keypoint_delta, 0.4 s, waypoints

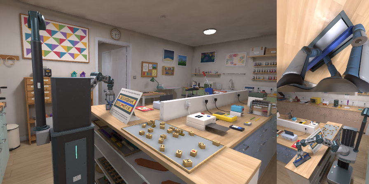R -337 352 1653, 0 100 0, 97 0 25, 11, tips 0 -16 157, 115 0 145, 0 15 158, -119 0 142. Base. Camera 417, 0 13 99, 100 -3 0

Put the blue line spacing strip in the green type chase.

R500519509513500492492500486t500501499i500500500m500498499r499500500 B500500500
